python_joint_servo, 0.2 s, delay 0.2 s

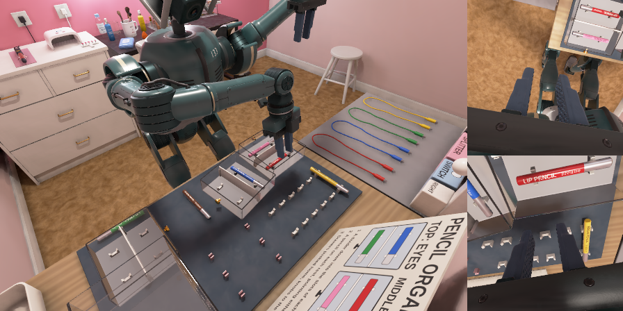R joints 106 8 -98 92 -88 82 -99, 460 45 110, 25 1 -97, -6 100 0, 28. L joints 147 50 -101 102 -46 114 -122, 323 235 355, 0 0 -100, 0 -100 0, 28. Torso joints 255. Base. Camera 761 -393 599, -56 45 -70, 65 76 -3
right.servo_j([1.857, 0.133, -1.704, 1.599, -1.538, 1.433, -1.735])
right.gripper.move(0.028)
left.servo_j([2.564, 0.878, -1.755, 1.779, -0.799, 1.994, -2.127])
left.gripper.move(0.028)
torso.move(0.255)
base.move(0.000, 0.000, 0.000)

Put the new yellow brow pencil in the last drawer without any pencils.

right.servo_j([1.821, -0.136, -1.697, 1.188, -1.534, 1.446, -1.835])
